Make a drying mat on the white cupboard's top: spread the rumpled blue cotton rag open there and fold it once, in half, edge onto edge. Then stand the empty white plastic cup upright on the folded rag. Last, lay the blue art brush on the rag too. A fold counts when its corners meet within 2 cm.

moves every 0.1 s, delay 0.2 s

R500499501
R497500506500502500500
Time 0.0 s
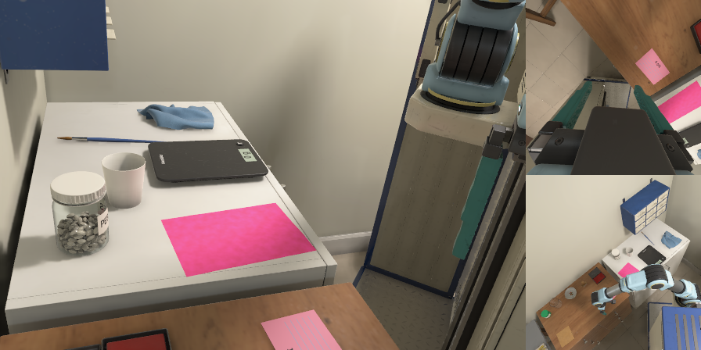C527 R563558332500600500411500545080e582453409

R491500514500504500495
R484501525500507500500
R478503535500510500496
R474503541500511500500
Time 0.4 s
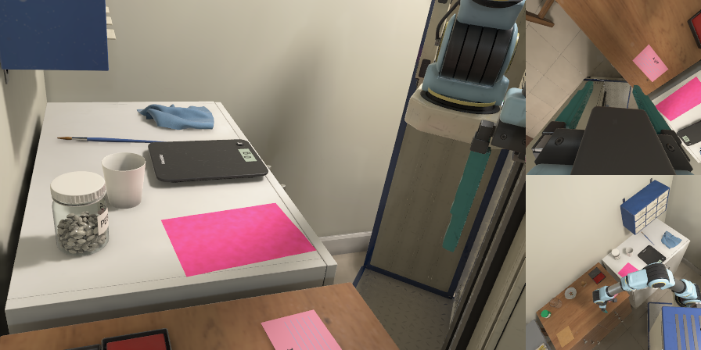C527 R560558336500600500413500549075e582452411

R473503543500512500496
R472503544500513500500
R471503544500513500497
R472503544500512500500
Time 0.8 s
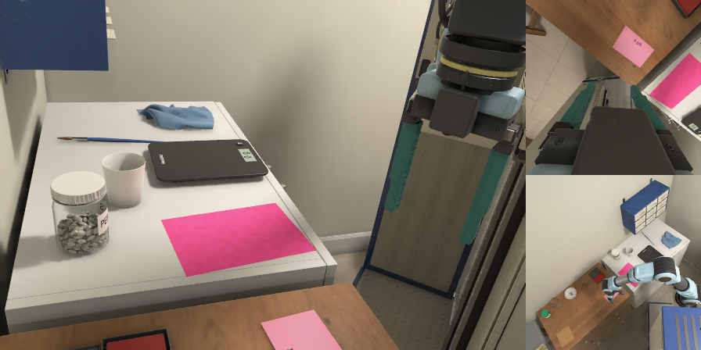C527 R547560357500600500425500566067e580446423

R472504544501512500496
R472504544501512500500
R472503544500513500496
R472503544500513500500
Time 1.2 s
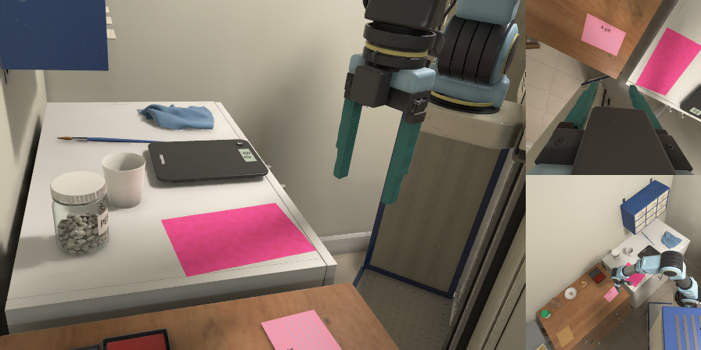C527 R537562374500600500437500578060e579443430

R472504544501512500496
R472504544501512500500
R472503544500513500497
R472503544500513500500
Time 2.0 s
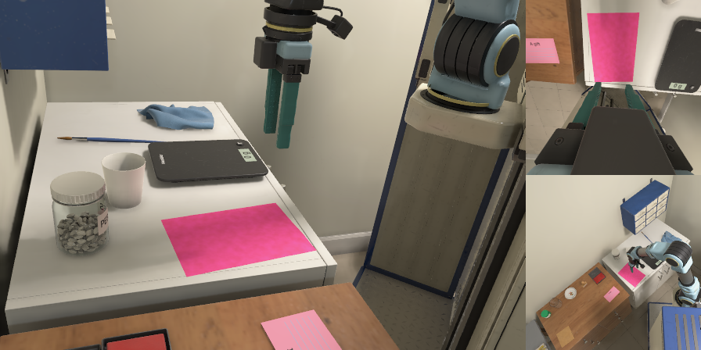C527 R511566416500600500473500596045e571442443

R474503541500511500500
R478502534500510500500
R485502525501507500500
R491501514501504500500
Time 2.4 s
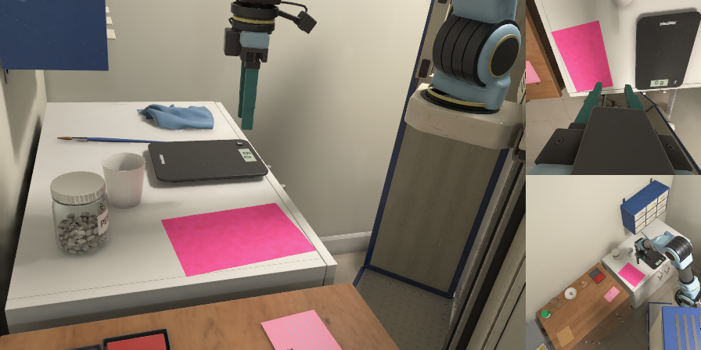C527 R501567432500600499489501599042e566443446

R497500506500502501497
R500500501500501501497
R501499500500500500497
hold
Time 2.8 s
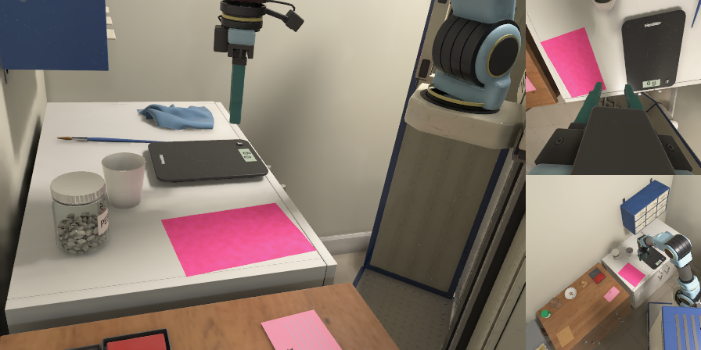C527 R498568437500600500495500600039e563444447

hold
hold
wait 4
R495501509500503500500
R489504519500507500496
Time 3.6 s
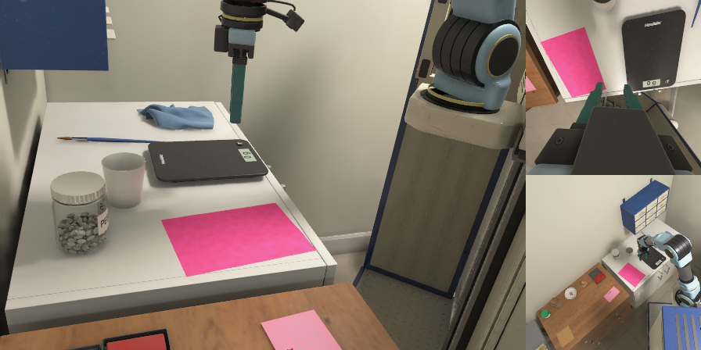C527 R498568437500600500494500600039e563444447

R482508530500510500500
R476510538500513500497
R473511543500515500500
R473511544500515500497
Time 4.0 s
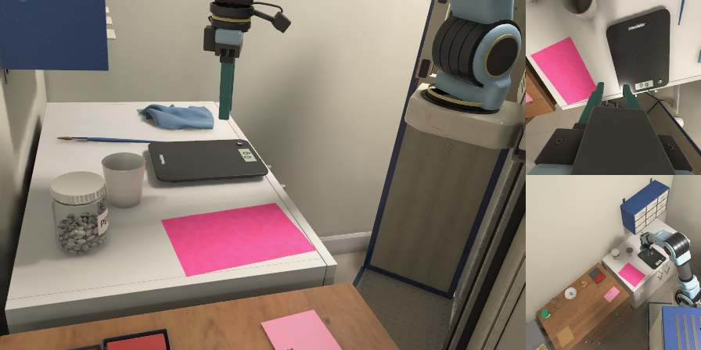C527 R492571447500600500506500600032e559445449

R473511544500516501500
R473511544500516501497
R472511544500515500500
R472511545501515500496
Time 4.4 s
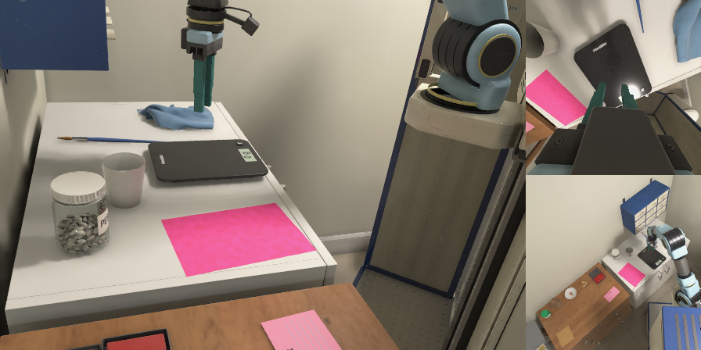C527 R479577469500600499533500594026e544453455

R473511544501516501500
R473511544500516501497
R473511544500515500500
R473512544500515500497
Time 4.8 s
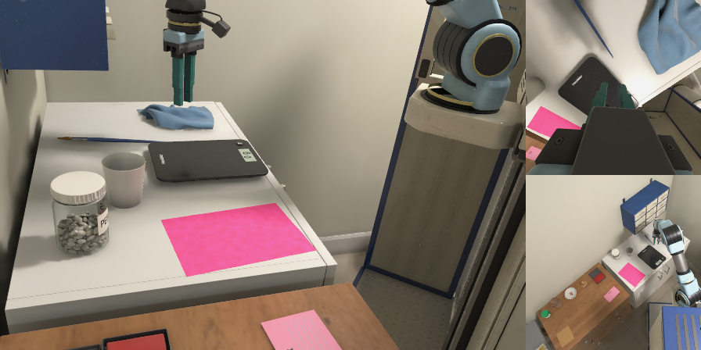C527 R468581487500600500552500585019e535461460

R473512544500515501500
R473511544500516501496
R473511544501516501500
R473511544501515501500
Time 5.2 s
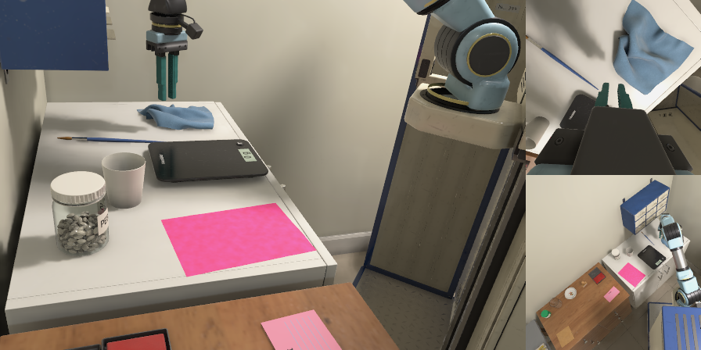C527 R455587509501600499573500568012e521477472

R474511543500515501500
R475510540500514501497
R481508531500511500500
R488505520500507500500
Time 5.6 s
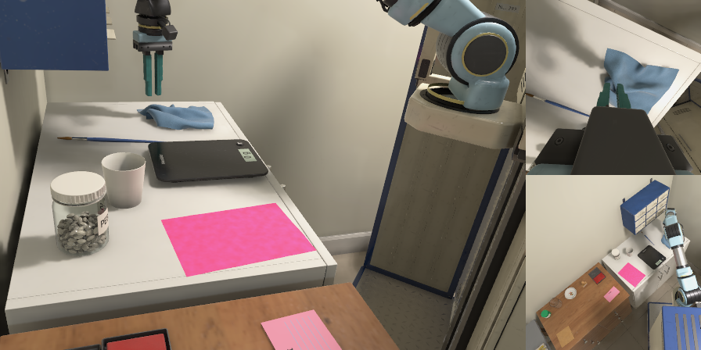C527 R443592529500600500587500550008e513494484

R494502510501504501500
hold
R500499500500500501500
hold
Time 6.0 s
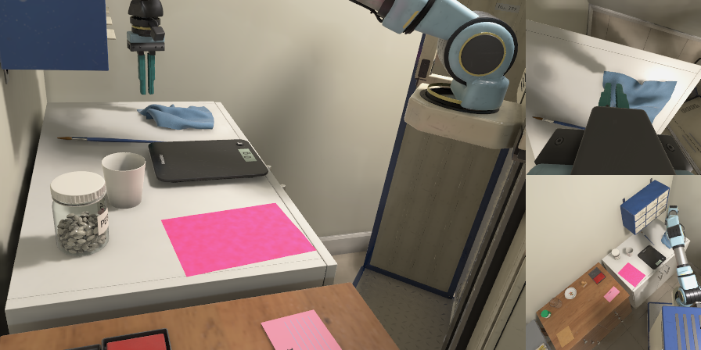C527 R440594534500600500590500544008e511501488

R500500501
R498507501
R497516501
R497520500
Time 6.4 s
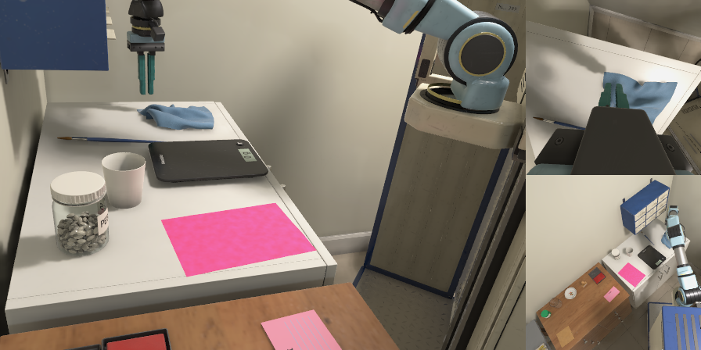C527 R440594535500600500590500544008e511501489

R497519500
R499518500
R500515500
R501508500
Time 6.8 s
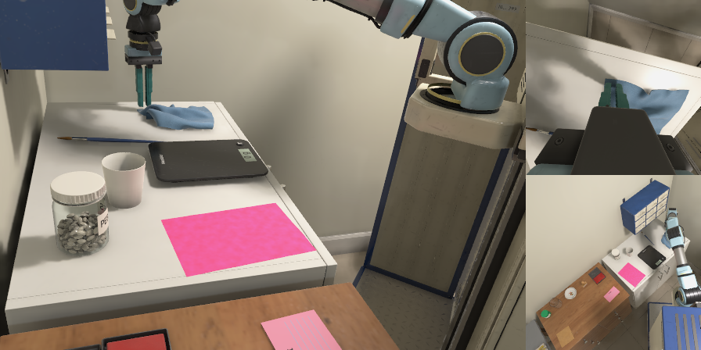C527 R438603535500600500590500544008e510507490

R502504499500499500500
R503504500500496500500
R505504502500493499500
R508504504500489499500
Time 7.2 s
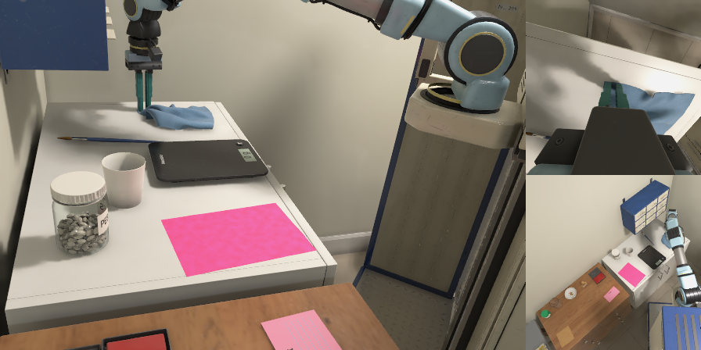C527 R438605535499600500589500545008e509509490

R511504505500485500500
R512504506500482500500
R513504506500482499500e502495503
R513504506500482499500e502495503
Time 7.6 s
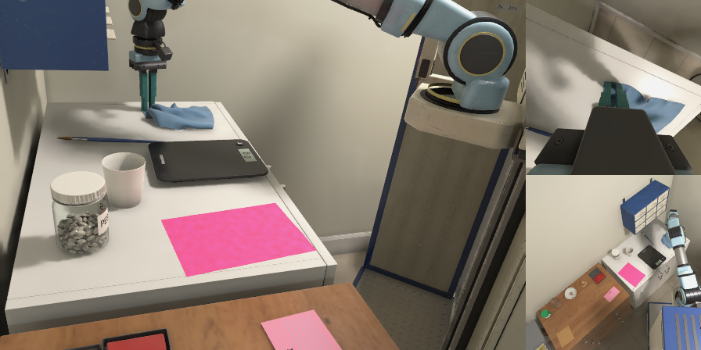C527 R441605536499600500579501561008e510506491

R513504506500481499500
R513504506500481499500
R512504506499482499500
R512503506500482499500
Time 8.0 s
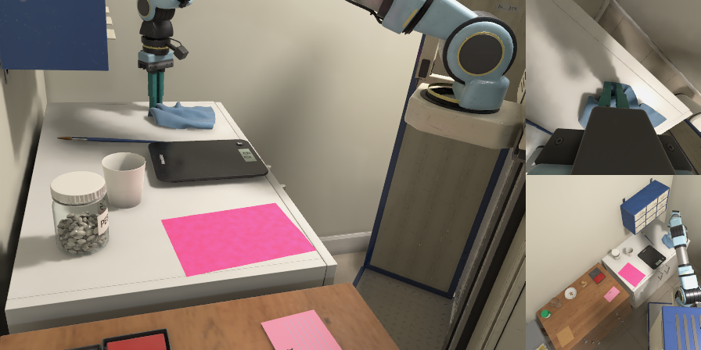C527 R445605539499600500559500581008e512502493

R513503506500482499500
R513503506500481499500
R513503507500481500500
R515503507500482500500
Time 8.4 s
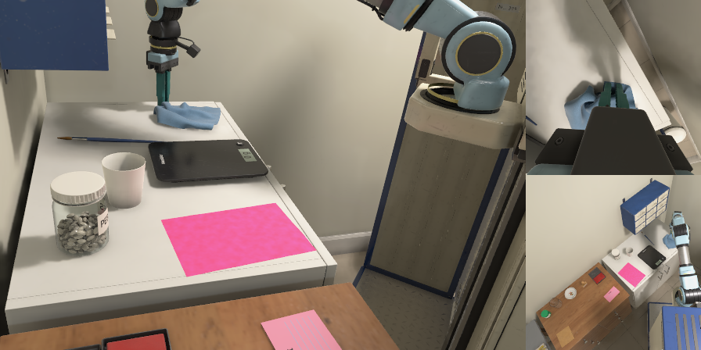C527 R450605541500600500535500594008e514499496

R519503510500482499500
R524503513500481499500
R528503515500481499500
R530503517500482500500
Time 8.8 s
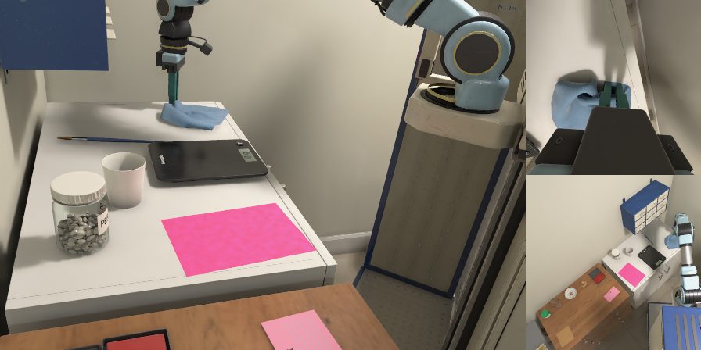C527 R456605545499600500507500600008e518495500

R530503516500482500500
R529503516500482499500
R527503515500483499500
R522503512500487499500
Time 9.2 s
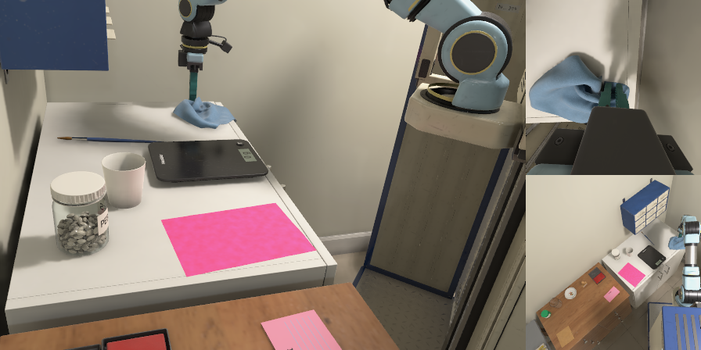C527 R468605552499600500479500598008e524488506

R516503507500491499500
R509503503
hold
hold
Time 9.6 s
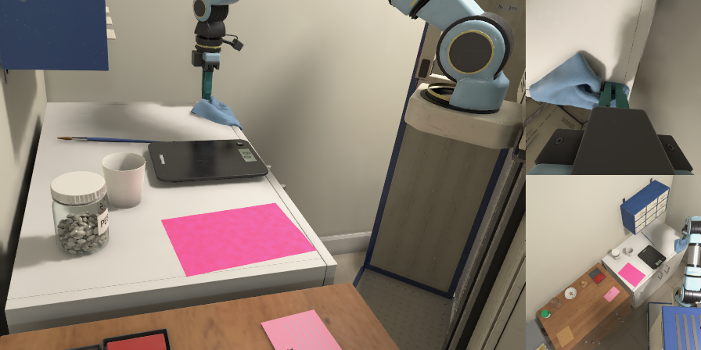C527 R476605556500600500463500593008e529485511

hold
hold
R502503500
R500503495
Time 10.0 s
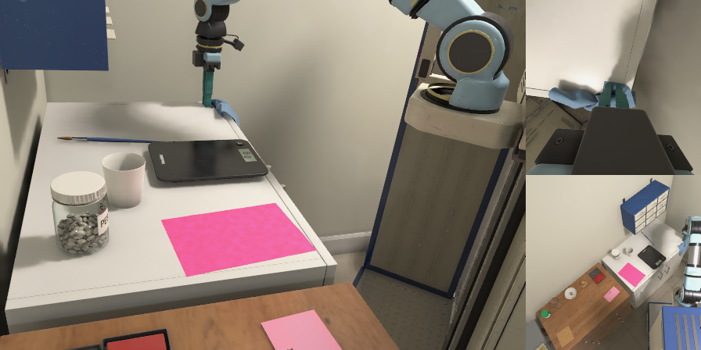C527 R476605556500600500463500593008e529485512

R496503487
R490503476
R486503468
R484503465
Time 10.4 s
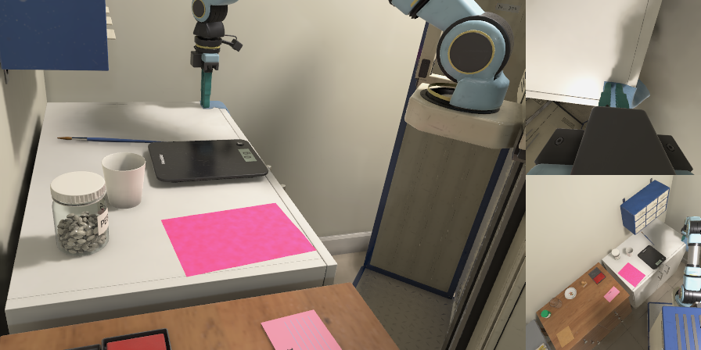C527 R474606553500600501463499593008e528484510

R484502464
R484502463
R484502464
R484502464
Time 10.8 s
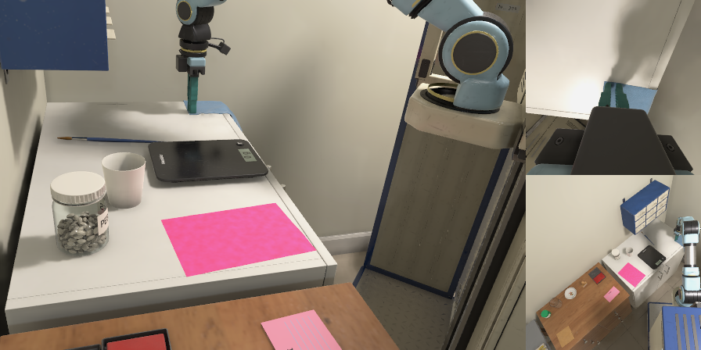C527 R467605539500600501463499593008e525484502

R484502464
R484502464e490504477
R484502465e491505477
R484502465e492506479
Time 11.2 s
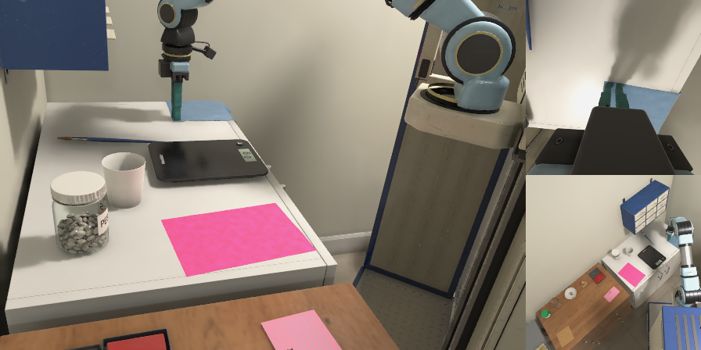C527 R458605522500600500463500593008e520484491

R484501464e492506480
R485501467e493506482
R488501474e494505486
R493501483e496504491
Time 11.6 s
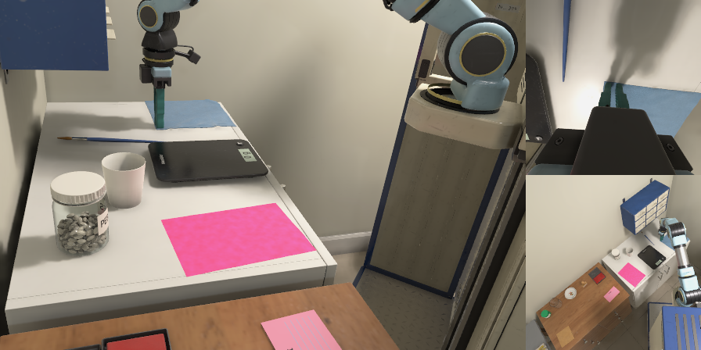C527 R450605507500600500463500593008e516487482

R497501492
R500501497
hold
hold
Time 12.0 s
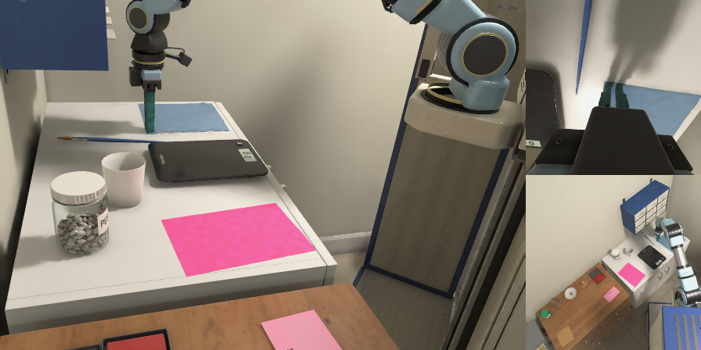C527 R448605503500600500463500593008e515487479

R501492499
R503482500499500500508
R512475506500501500500
R523474512500502500518
R533481516500503500500
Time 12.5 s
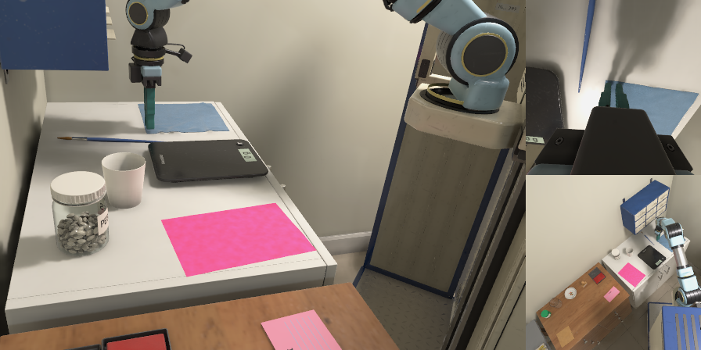C527 R449602503500600500463500593008e517485479

R538490519500504500507
R532495516500503500500
R522496511500502499500
R511498505
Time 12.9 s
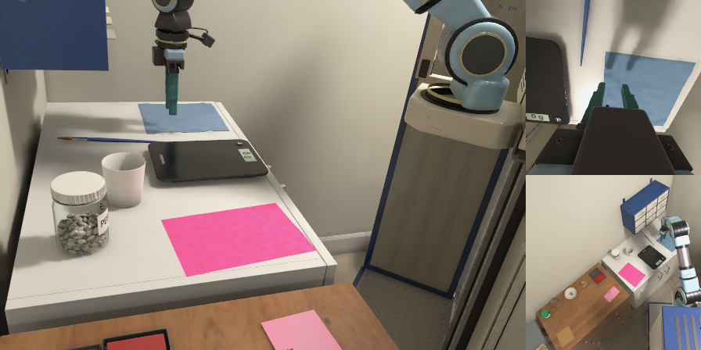C527 R464594510499600500468500595032e527471483

R504499502
R501499500500500500500
hold
R500501500
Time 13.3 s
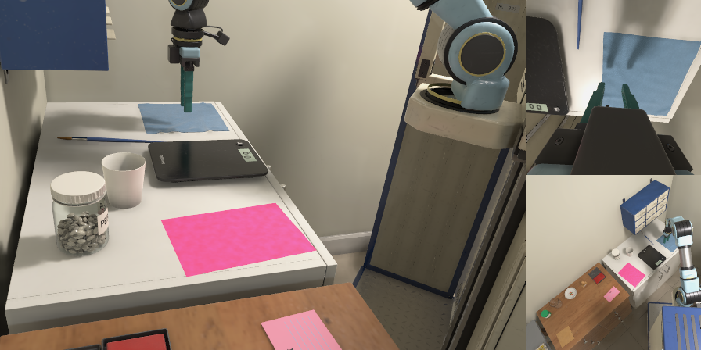C527 R468594512500600500469500595032e528470483

R500508501
R501516501
R501519501
R501519500500501500500
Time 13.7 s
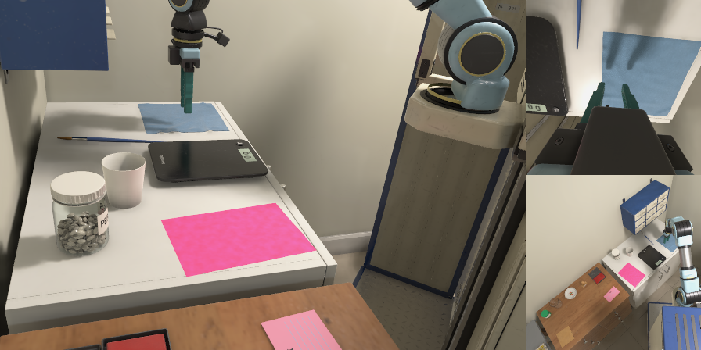C527 R468595512500600500469500595032e527471484

R501517500
R501515500
R500508500
R501502500500500500493
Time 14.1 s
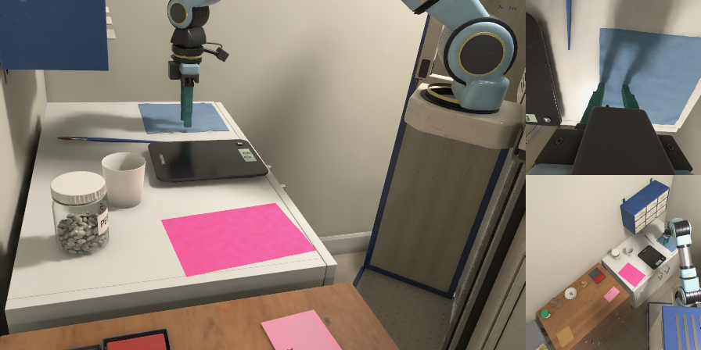C527 R468604513500600500469500595032e524476485

R500501501
R500501503500500500490
R500501504
R499501504500500500490
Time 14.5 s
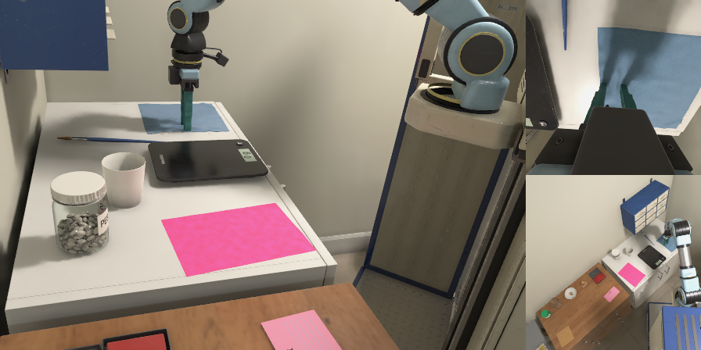C527 R468606513500600500469500595021e523477486

R499501504
R499501504500500500495
R499500504
R499500504
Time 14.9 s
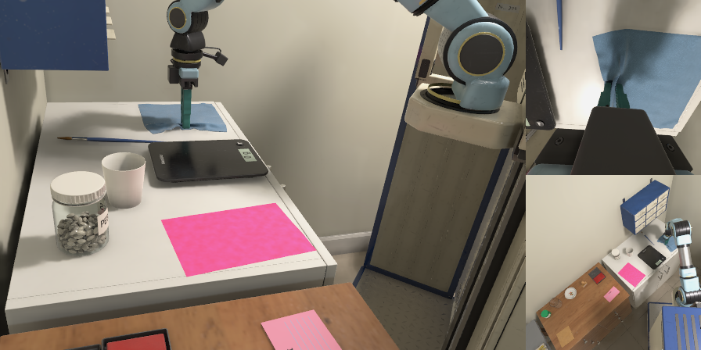C527 R467606514500600500469500595009e523478487

hold
hold
hold
R501499501
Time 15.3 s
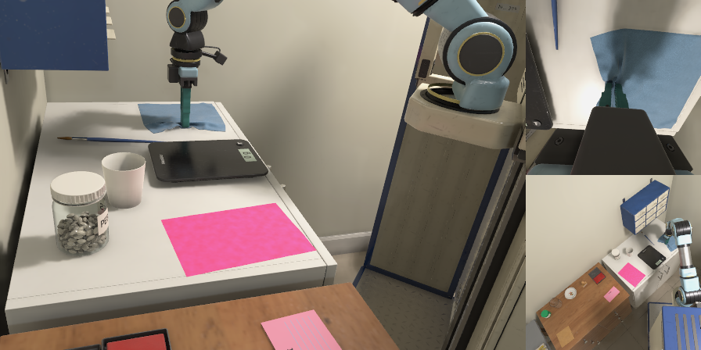C527 R467606516500600500470500595007e523478487

R500492502
R499483505
R497478509
R496478513
R494480517
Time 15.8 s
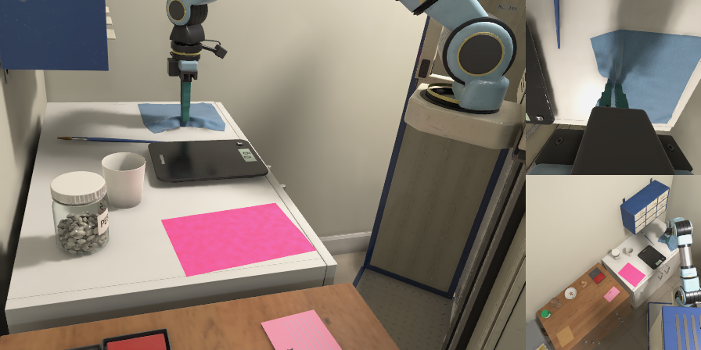C527 R466601518500600500469500595006e524477487

R493484521
R493490523
R492496524
R492502524
